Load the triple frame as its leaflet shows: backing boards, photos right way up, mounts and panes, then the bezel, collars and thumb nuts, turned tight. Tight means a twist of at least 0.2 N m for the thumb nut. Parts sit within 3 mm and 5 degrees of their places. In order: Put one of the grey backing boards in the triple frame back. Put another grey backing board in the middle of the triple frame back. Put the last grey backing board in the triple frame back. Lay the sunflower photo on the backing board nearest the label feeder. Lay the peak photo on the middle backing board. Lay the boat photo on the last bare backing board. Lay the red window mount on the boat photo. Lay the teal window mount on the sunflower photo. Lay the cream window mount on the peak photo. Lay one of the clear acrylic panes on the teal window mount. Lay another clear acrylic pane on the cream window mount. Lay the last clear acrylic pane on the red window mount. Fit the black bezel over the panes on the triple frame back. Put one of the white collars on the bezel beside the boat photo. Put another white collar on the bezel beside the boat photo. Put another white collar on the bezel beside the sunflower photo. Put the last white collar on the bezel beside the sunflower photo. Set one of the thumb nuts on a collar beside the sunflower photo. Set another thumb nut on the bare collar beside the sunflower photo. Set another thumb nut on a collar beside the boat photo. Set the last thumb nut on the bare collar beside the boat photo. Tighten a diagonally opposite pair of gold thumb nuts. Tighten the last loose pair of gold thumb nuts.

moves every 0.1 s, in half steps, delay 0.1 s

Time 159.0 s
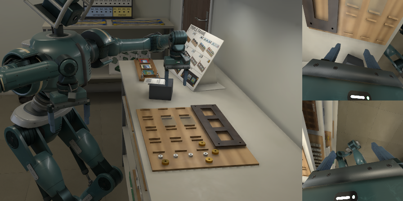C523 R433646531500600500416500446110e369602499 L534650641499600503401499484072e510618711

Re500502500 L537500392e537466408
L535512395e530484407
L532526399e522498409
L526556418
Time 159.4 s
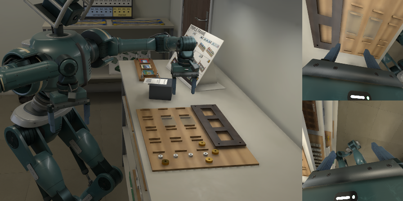C523 R433646531500600500416500446110e369601499 L540651618499600503401499484072e518612690

L523584442
L515592469
L508578489
L503546501
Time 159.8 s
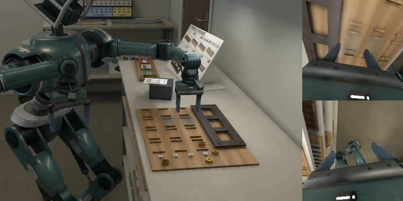C523 R433646531500600500416500446110e369601499 L544667607499600503401499484072e520618678

L500520504
hold
hold
L502514499500498500492
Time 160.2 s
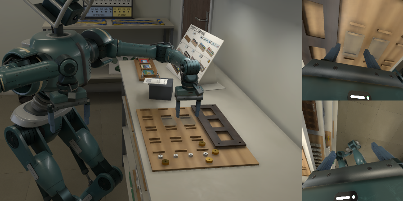C523 R433646531500600500416500446110e369601499 L544671608499600502401500484072e520620678

L503528496
L503526496
L501514497
hold
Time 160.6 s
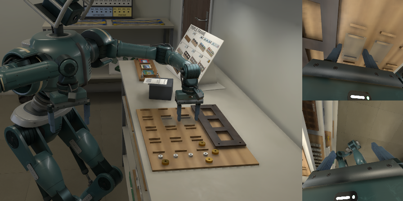C523 R433646531500600500416500446110e369601499 L545675607499600502401500483064e519622678

hold
L500500500500500500483
hold
hold
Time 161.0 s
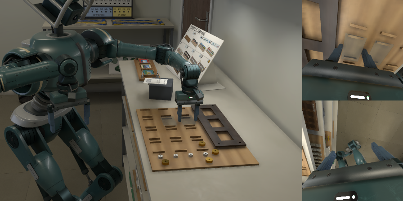C523 R433646531500600500416500446110e369601499 L545676607499600502401500483057e519622678

hold
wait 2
L499470498
L498436501
L492408515
